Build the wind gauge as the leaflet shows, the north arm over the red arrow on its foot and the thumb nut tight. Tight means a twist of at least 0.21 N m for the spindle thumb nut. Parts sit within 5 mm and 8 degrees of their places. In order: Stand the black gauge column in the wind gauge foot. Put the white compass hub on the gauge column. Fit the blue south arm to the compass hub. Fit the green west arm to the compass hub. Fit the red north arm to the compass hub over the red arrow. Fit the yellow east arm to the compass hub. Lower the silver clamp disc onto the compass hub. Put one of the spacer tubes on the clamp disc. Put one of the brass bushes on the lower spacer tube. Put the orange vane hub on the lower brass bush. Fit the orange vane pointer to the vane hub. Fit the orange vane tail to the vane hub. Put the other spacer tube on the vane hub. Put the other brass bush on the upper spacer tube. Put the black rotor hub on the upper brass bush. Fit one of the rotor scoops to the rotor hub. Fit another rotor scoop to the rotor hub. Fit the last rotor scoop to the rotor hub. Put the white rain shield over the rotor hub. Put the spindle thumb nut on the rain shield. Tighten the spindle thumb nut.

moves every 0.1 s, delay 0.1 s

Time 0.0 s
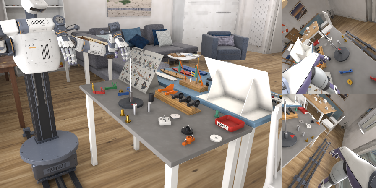C522 R402576575500600500558500419096t515488623i521606624m504606625r487607622l472604602e319532547 L467588645500600500442500581096t515512623i521394624m504394625r487393622l472396602e437592726

hold
R500499500 L500499500
R500495500e500495500 L500495500e500495500
R500489500e500489500 L500489500e500489500
R500484500e500484500 L500484500e500484500
R500480500e500481500 L500480500e500480500
R500476500e500477500 L500476500e501476500
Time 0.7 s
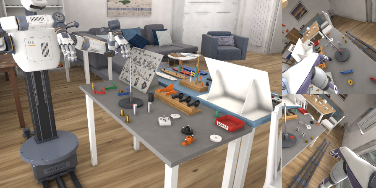C522 R402571575500600500558500419096t515488623i521606624m504606625r487607622l472604602e319529548 L467583645500600500442500581096t515512623i521394624m504394625r487393622l472396602e437588726

R500473500e500475501 L500473500e501474500
R500474500e500475501 L500474500e501475500
R500477500e500477500 L500476500e500477500
R500477500e500477500 L500476500e500477500
R500477500e500477500 L500477500e500477500
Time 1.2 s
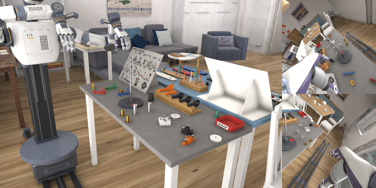C522 R402558575500600500558500419096t515488623i521606624m504606625r487607622l472604602e319516548 L467570645500600500442500581096t515512623i521394624m504394625r487393622l472396602e438576726

R500476500e500477500 L500477500e500477500
R500477500e500477500 L500477500e500477500
R500478500e500477500 L500478500e500478500
R500479500e500478500 L500478500e500478500
R500478500e500478500 L500478500e500478500
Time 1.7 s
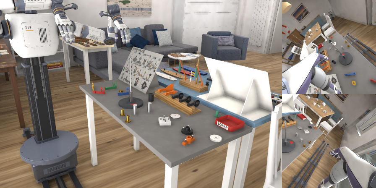C522 R402546575500600500558500419096t515488623i521606624m504606625r487607622l472604602e319504548 L467558645500600500442500581096t515512623i521394624m504394625r487393622l472396602e438564726

R500478500e500478500 L500478500e500478500
R500479500e500479500 L500479500e500479500
R500479500e500479500 L500479500e500479500
R500478500e500478500 L500478500e500478500
R500479500e500478500 L500479500e499479500
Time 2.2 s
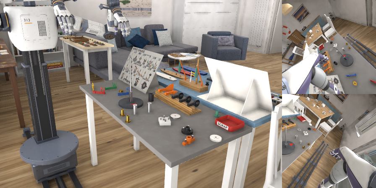C522 R402535575500600500558500419096t515488623i521606624m504606625r487607622l472604602e319493548 L467547645500600500442500581096t515512623i521394624m504394625r487393622l472396602e438553726

R500478500e500478500 L500478500e500478500
R500479500e500479500 L500479500e500479500
R500479500e500479500 L500480500e500479500
R500479500e500479500 L500479500e500479500
R500481500e500480499 L500481500e499481500
